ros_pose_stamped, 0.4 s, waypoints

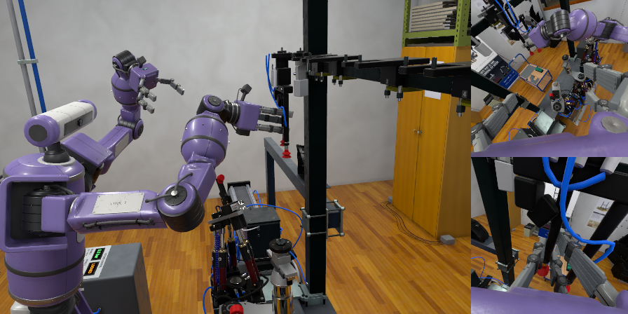R 723 28 1478, 94 22 -26, 23 -97 0, 15. L 360 221 1554, 64 -54 -54, -71 -68 -17, 128. Camera 448 -1117 1718, 9 95 -29, 99 -12 -6
right_pose: {position: {x: 0.7229, y: 0.0279, z: 1.4781}, orientation: {x: -0.790, y: -0.093, z: -0.602, w: 0.071}}
right_gripper: {position: 0.0154}
left_pose: {position: {x: 0.3595, y: 0.2210, z: 1.5535}, orientation: {x: 0.790, y: -0.384, z: 0.464, w: 0.117}}
left_gripper: {position: 0.1280}

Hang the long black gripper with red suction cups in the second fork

right_pose: {position: {x: 0.7375, y: 0.0274, z: 1.4800}, orientation: {x: -0.786, y: -0.093, z: -0.606, w: 0.074}}
right_gripper: {position: 0.0002}
left_pose: {position: {x: 0.3583, y: 0.2200, z: 1.5540}, orientation: {x: 0.789, y: -0.385, z: 0.464, w: 0.117}}
